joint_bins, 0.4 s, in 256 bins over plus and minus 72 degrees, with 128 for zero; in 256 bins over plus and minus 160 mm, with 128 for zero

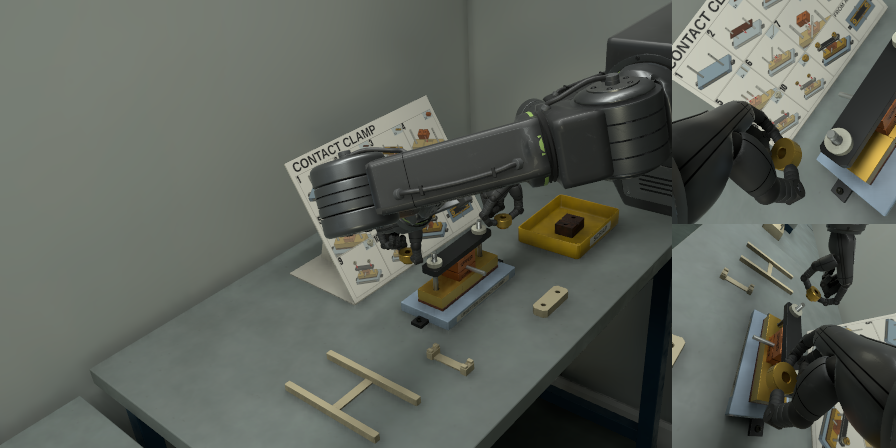R joints 49 50 -77 115 61 -48 -4, 415 -89 127, 0 -3 -100, 38 92 -3, 16, tips 14 19 91, 15 58 91, 5 37 54, -8 33 49, -18 33 44. L joints 78 43 -111 112 31 -52 76, 485 109 129, -2 1 -100, -94 34 2, 16, tips 14 -19 91, 14 -58 92, 5 -37 54, -8 -34 49, -18 -33 44. Torso joints 872. Base. Camera -260 971 832, 64 -60 -48, -72 -68 -11

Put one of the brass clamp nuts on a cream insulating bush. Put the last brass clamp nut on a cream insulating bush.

136 118 127 109 153 122 92 4 128 128 128 128 128 128 128 128 128 128 128 128 128 129 128 129 111 126 131 129 97 166 3 128 128 128 128 128 128 128 128 128 128 128 128 128 127 127 128 128 128 128
